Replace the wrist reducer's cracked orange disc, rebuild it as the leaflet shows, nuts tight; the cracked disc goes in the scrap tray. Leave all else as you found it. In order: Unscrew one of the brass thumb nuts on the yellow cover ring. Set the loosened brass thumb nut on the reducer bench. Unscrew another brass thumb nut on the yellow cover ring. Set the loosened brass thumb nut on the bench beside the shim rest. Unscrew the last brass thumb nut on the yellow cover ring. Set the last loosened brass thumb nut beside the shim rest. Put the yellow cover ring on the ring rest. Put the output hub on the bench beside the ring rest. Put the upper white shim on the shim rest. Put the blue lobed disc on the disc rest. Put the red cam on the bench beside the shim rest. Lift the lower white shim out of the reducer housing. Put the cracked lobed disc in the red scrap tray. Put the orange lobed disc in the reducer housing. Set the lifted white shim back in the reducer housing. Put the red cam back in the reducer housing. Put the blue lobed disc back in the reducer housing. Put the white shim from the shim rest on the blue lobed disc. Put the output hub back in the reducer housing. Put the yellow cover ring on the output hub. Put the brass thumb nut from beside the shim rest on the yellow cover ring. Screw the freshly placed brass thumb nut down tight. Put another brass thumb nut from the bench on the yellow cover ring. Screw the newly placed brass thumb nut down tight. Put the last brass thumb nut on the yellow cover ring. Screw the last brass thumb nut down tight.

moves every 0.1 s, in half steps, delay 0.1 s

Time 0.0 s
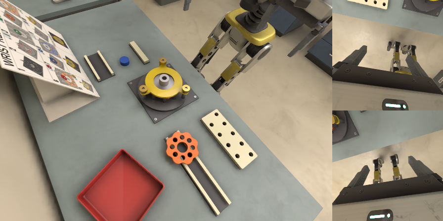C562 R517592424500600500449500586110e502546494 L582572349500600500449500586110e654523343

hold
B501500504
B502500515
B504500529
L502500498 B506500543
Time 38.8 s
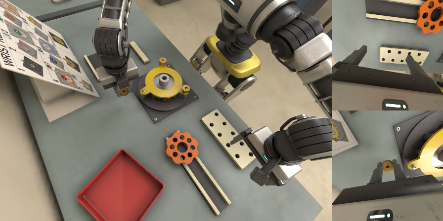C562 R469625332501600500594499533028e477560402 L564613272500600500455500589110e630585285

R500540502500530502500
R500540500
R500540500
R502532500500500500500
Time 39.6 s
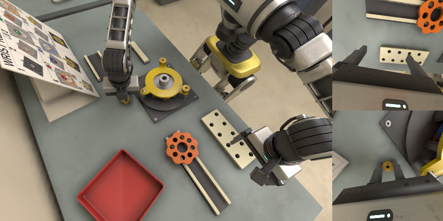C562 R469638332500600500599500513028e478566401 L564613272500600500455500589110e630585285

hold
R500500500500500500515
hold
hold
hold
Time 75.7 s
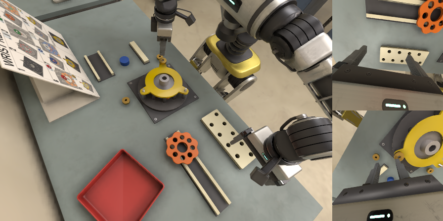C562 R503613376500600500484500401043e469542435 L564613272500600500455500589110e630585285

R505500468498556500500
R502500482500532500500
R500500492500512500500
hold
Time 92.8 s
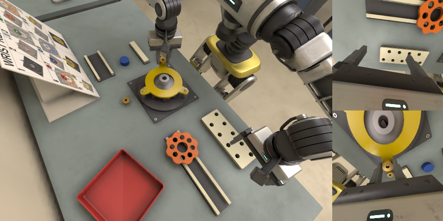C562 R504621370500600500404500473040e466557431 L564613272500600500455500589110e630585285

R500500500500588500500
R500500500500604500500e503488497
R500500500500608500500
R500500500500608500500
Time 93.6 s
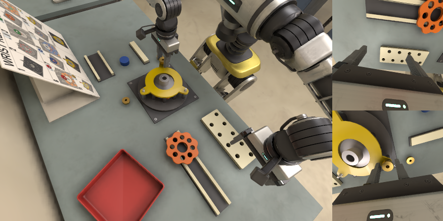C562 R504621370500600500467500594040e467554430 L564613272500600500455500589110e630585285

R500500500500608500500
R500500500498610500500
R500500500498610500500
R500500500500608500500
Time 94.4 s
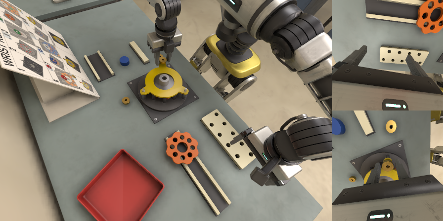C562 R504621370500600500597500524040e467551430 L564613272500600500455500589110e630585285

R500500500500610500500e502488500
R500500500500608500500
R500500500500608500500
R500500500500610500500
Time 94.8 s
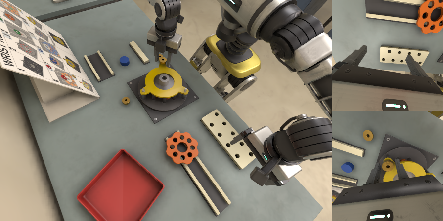C562 R504621370500600500583500444040e468549430 L564613272500600500455500589110e630585285

R500498500500610500500e505486497
R500498500500608500500
R500500500500608500500
R500500500500606500500
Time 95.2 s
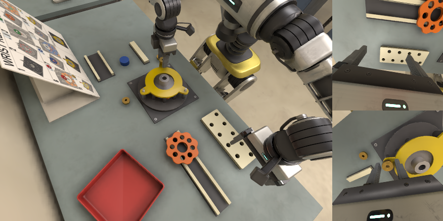C562 R504621370500600500514500401040e469546430 L564613272500600500455500589110e630585285

R500500500500596500500
R500500500500580500500e505486497
R500500500500546500500
R500500500500516500500
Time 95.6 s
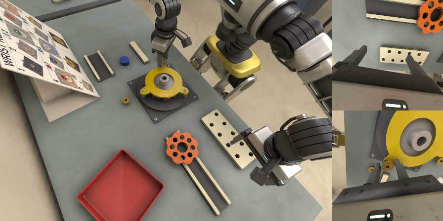C562 R504621370500600500450500413040e469544429 L564613272500600500455500589110e630585285

hold
hold
R500500500500466500460
R500500500500430500500
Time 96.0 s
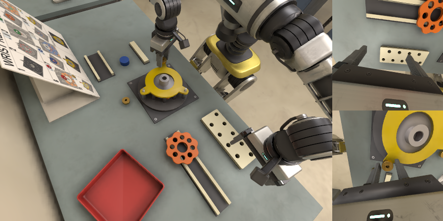C562 R504621370500600500451500413040e469544429 L564613272500600500455500589110e630585285

R500500500500408500500
R500500500500396500500
R500500500500392500500
R500500500500392500500e498506502
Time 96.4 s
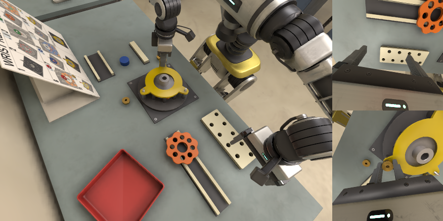C562 R504621370500600500521500402029e468548430 L564613272500600500455500589110e630585285

R500500500500392500500
R500500500500390500500
R500500500500390500500
R500500500500392500500
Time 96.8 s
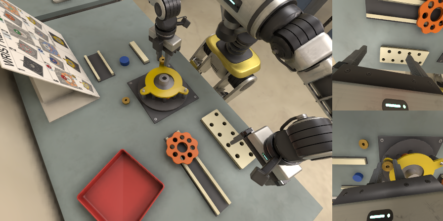C562 R504621370500600500586500449029e468550430 L564613272500600500455500589110e630585285

R500500500500392500500
R500500500500390500500e500502498
R500500500500390500500
R500500500500390500500
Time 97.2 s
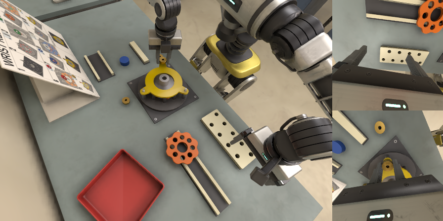C562 R504621370500600500595500530029e467551430 L564613272500600500455500589110e630585285

R500500500500392500500
R500500500500392500500
R500500500500390500500
R500500500500390500500e500502500
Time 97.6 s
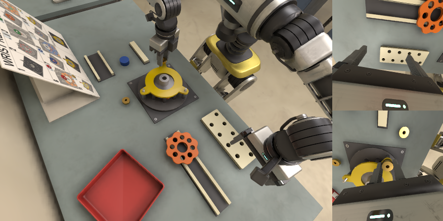C562 R504621370500600500542500591029e467554430 L564613272500600500455500589110e630585285

R500500500500392500500
R500500500500392500500
R500500500500390500500
R500500500500390500500
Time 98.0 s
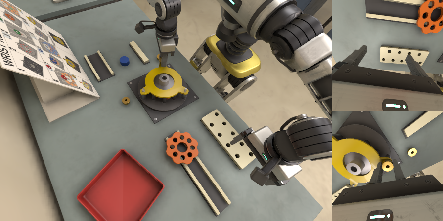C562 R504621370500600500461500592029e467555430 L564613272500600500455500589110e630585285

R500500500500392500500e500500500
R500500500500392500500
R500500500500390500500
R500500500500392500500
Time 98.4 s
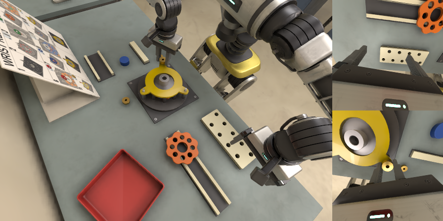C562 R504621370500600500406500533029e467556431 L564613272500600500455500589110e630585285

R500500500500404500500
R500500500500426500511
R500500500500486500500
R500500500500550500500e503490497
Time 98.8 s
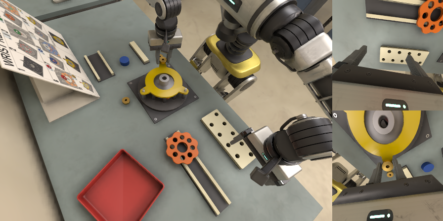C562 R504621370500600500404500473040e466557431 L564613272500600500455500589110e630585285

R500500500500588500500
R500500500500604500500
R500500500500608500500
R500500500500610500500
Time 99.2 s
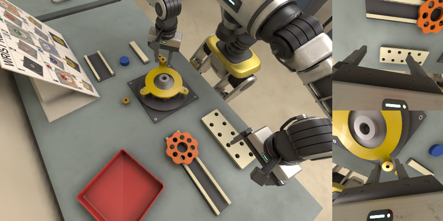C562 R504621370500600500408500539040e467555430 L564613272500600500455500589110e630585285

R500500500500610500500
R500500500500608500500e503488497
R500500500500608500500
R500500500500608500500
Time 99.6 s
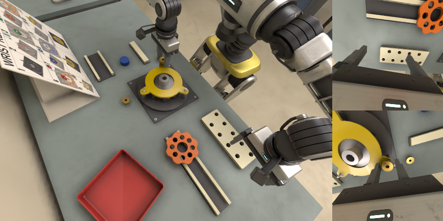C562 R504621370500600500467500594040e467554430 L564613272500600500455500589110e630585285

R500500500500608500500
R500500500500610500500
R500500500500610500500e502488500
R500500500500608502500
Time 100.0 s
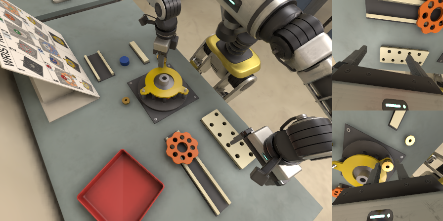C562 R504621370500600501548499588040e467552430 L564613272500600500455500589110e630585285

R500500500500608502500
R500500500500608500500
R500500500498610500500
R500500500498610500500
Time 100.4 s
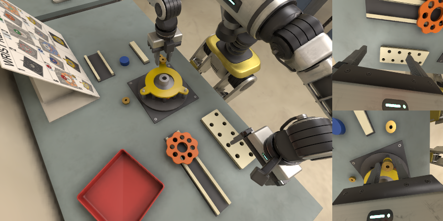C562 R504621370500600500597500524040e467551430 L564613272500600500455500589110e630585285

R500500500500608500500e502486498
R500500500500608500500
R500500500500608500500
R500500500500608500500
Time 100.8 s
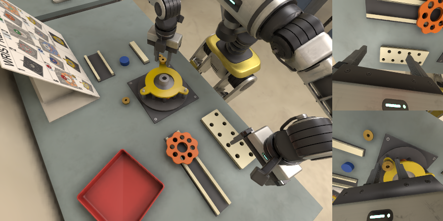C562 R504621370500600500583500444040e468549430 L564613272500600500455500589110e630585285

R500498500500610500500e505486497
R500500500500610500500
R500500500500608500500
R500500500500606500500
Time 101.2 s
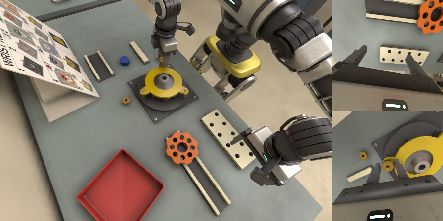C562 R504621370500600500514500401040e469546430 L564613272500600500455500589110e630585285

R500500500500596500500e505486497
R500500500500580500500
R500500500500548500500
hold
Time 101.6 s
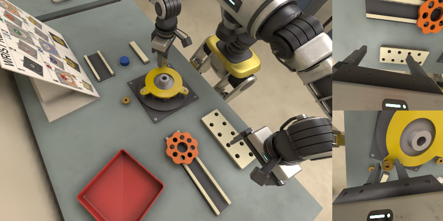C562 R504621370500600500450500413040e469544429 L564613272500600500455500589110e630585285

hold
hold
R500500500500466500460
R500500500500430500500
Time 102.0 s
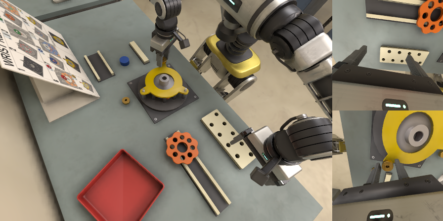C562 R504621370500600500451500413040e469544429 L564613272500600500455500589110e630585285

R500500500500408500500
R500500500500398500500
R500500500500392500500e498508500
R500500500500390500500
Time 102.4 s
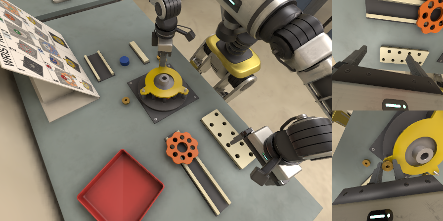C562 R504621370500600500520500402029e468547430 L564613272500600500455500589110e630585285

R500500500500390500500
R500500500502392500500
R500500500502392500500
R500500500500390500500
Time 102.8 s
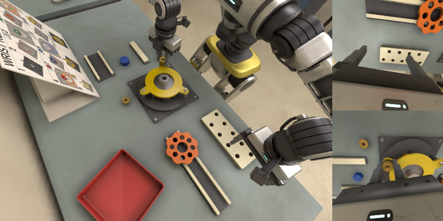C562 R504621370500600500586500449029e468550430 L564613272500600500455500589110e630585285

R500500500500390500500e500502500
R500500500500392500500
R500500500500392500500
R500500500500390500500
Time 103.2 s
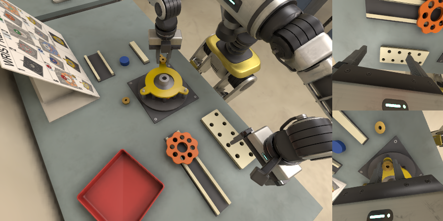C562 R504620370500600500596500530029e467551430 L564613272500600500455500589110e630585285

R500500500500390500500
R500500500500392500500
R500500500500392500500e500502500
R500500500500390500500
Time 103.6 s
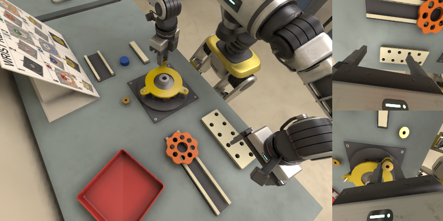C562 R504620370500600500542500591029e467553430 L564613272500600500455500589110e630585285

R500500500500390500500
R500500500500392500500
R500500500500392500500
R500500500500390500500e500502500
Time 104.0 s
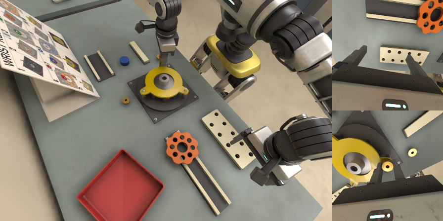C562 R504620370500600500461500592029e467555430 L564613272500600500455500589110e630585285

R500500500500390500500
R500500500500400500500
R500496500500438500500
R500494500
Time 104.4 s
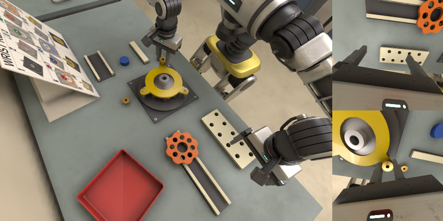C562 R504620370500600500408500540029e467556431 L564613272500600500455500589110e630585285

hold
hold
hold
R500480502
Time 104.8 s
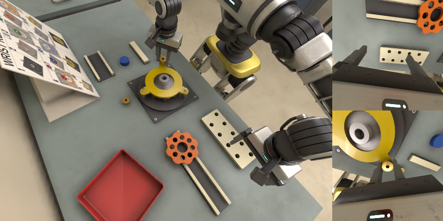C562 R504620370500600500407500536029e467555431 L564613272500600500455500589110e630585285

R496464507500506500500
R488464536500518500500
R480474567502530500500
R474484586500534500500e500488598
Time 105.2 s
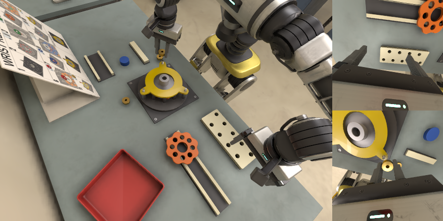C562 R501613377500600500412500548029e466552440 L564613272500600500455500589110e630585285

R472496594500532500500e508494610
R472506594502532500500
R474518588502534498500
R480546567500536498500
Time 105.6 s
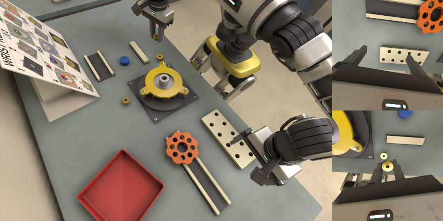C562 R495614398500600500427500569029e469553465 L564613272500600500455500589110e630585285

R489574540502536500500
R494580517502528500500
R497574503500518500500
R500558502
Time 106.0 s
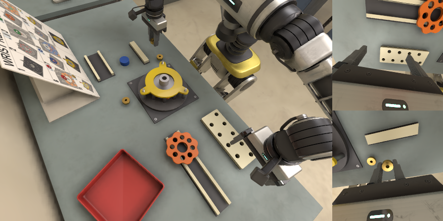C562 R494630403500600500444500583029e470563470 L564613272500600500455500589110e630585285

R500544500500502502500
R500532498e497512495
R500522500e498506498
R500510500e498500498
